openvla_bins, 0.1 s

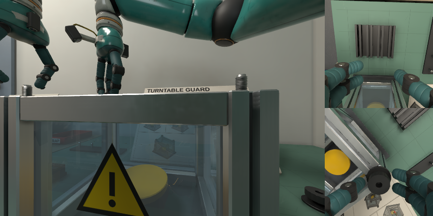R -130 -37 270, 0 100 1, -68 -1 73, 38, tips 0 -28 146, 12 27 146, -12 27 147. L -302 -62 232, 0 100 -1, 19 1 98, 43, tips 0 31 145, 12 -30 146, -12 -30 146. Base. Head -17 0. Camera 175, 0 -100 0

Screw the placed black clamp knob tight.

128 128 128 128 128 128 63 128 133 128 128 125 128 128 124 128 128 128 128 128 128 128 88 128 128 128 128 128 128 128 128 128 128 128 128 128 128
